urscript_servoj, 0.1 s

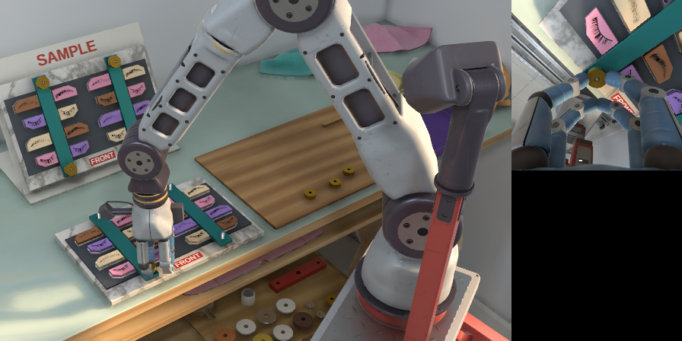R joints -20 27 123 -1 34 83, 701 147 45, -6 -3 -100, 47 -88 0, 18, tips 18 -16 147, 18 18 146, -18 6 143, -18 -6 143. Torso joints 383. Base. Camera 94 1056 1051, 34 -73 -59, -89 -46 5
servoj([-0.3508, 0.4768, 2.1425, -0.0172, 0.5913, 1.4503])
rq_move(218)
set_thumb([0.018, -0.016, 0.147])
set_index([0.018, 0.018, 0.146])
set_middle([-0.018, 0.006, 0.143])
set_ring([-0.018, -0.006, 0.143])
set_torso([0.383])
set_base([0.000, 0.000, 0.0000])

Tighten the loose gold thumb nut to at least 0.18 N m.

servoj([-0.3499, 0.4782, 2.1439, 0.0157, 0.5887, 1.6831])
rq_move(249)
set_thumb([0.019, 0.007, 0.136])
set_index([0.017, -0.014, 0.130])
set_middle([-0.018, -0.013, 0.132])
set_ring([-0.018, 0.013, 0.132])
set_base([0.000, 0.000, 0.0001])
